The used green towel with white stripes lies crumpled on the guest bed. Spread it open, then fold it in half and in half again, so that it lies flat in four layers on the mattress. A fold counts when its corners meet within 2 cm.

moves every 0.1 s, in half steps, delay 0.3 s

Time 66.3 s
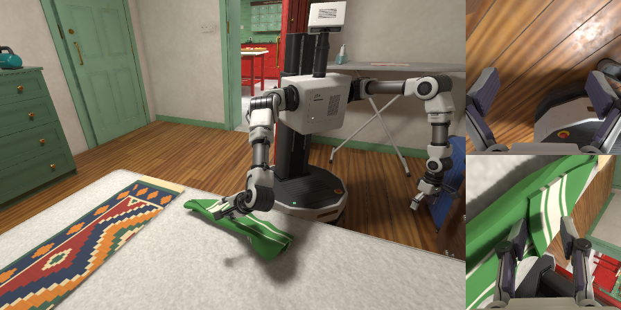C527 R489639418451564559459423550039e524558450 L708680465500600500406500466096e698552495

R493496508
hold
hold
hold
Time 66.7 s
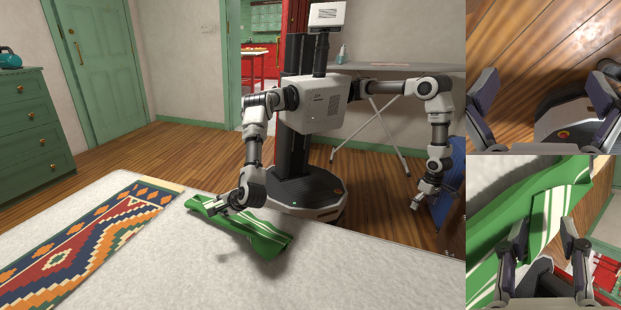C527 R484639421451564559459424550039e520556452 L708679466500600500406500466096e698553495

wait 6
R498498504492506489503
R494496505482512479505
R492494506477516472500
R492494506477516472500
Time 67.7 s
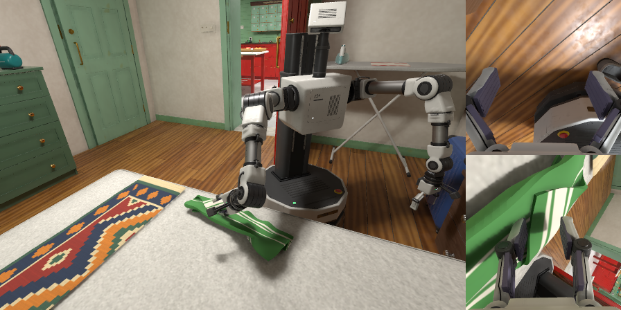C527 R484639421451565559459424550039e519556452 L708680465500600500406500466096e698553495

R494494505477516472500
R492494506475516473504
R492494506475516473500
R492494506477516472500
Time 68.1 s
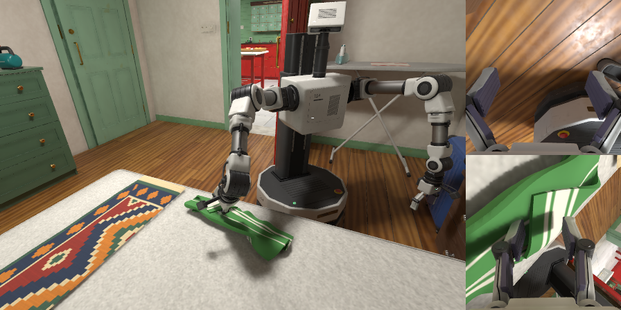C527 R482639422470580552452440564044e510551457 L708680466500600500406500466096e698553495

R491492504477516472500
R491492504477516472504
R492494506477516472500
R494494505477516472500
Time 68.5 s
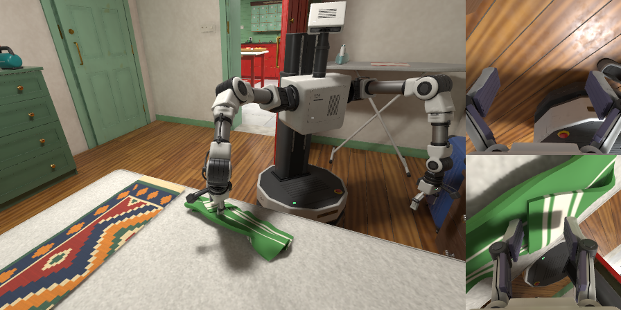C527 R481638422491591541451461578048e497547465 L708680466500600500406500466096e698553495

R494494505477516472500
R494494505476516471504
R492496506476516471500
R492502506478516474500
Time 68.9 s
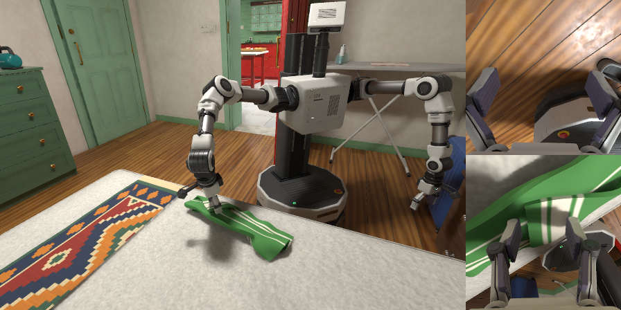C527 R479637423512596526454482587052e485547476 L708680465500600500406500466096e698553495

R494514505484510482500
R495524506
R495534506
R493538508
